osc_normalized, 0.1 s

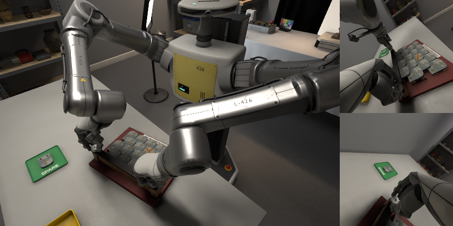R 605 -81 82, -1 -1 -100, 25 -97 1, 17, tips 16 35 134, 26 67 136, 6 68 136, -11 47 60. L 577 172 83, -1 1 -100, -25 97 1, 18, tips 16 -34 134, 26 -68 135, 7 -68 136, -11 -46 60. Base. Camera 771 408 589, -58 -50 -64, -63 78 -4

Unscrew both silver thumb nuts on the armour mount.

[0.000, 0.000, 0.000, 0.011, 0.008, 0.111, 0.96, 0.000, 0.000, 0.000, 0.000, 0.000, 0.000, 0.000, 0.000, 0.000, 0.000, 0.000, 0.000, 0.002, -0.005, -0.007, 0.000, -0.001, 0.097, 0.94, 0.000, 0.000, 0.000, 0.000, 0.000, 0.000, 0.000, 0.000, 0.000, 0.000, 0.000, 0.000, 0.000, 0.000, 0.000]
